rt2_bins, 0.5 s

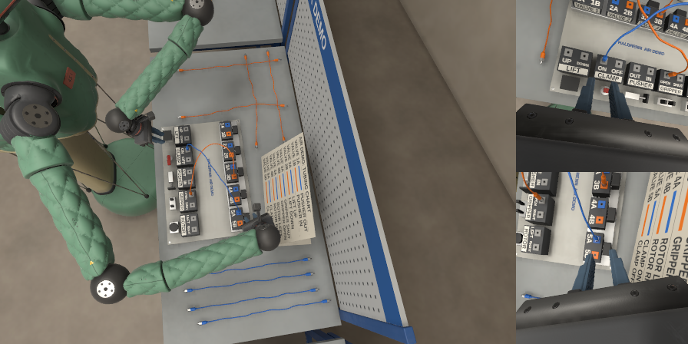R 723 -568 1043, -16 49 -86, 95 32 0, 24. L 400 -186 1044, 53 0 -85, 0 -100 0, 24. Base. Camera 644 -790 2295, 10 31 -95, 99 -14 6

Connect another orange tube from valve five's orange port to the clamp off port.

0 169 217 137 63 106 172 162 137 157 138 128 200 127 162 128 128 128
